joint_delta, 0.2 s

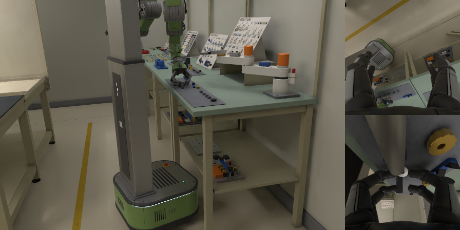R joints -62 9 43 15 125 130 -150, 250 54 801, -16 -59 -79, 97 -26 0, 22, tips 18 -20 131, 18 19 130, -18 19 131, -18 -19 131. L joints 100 -29 69 76 111 158 -122, 22 539 992, 0 0 -100, 68 73 0, 126, tips 18 74 147, 18 -74 147, -18 -74 147, -18 74 147. Torso joints 807. Base. Camera -637 -1552 1196, 43 85 -30, 89 -46 -4

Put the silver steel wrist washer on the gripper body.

R500497500502501498501501t500500499i500500500m500500499r500500499
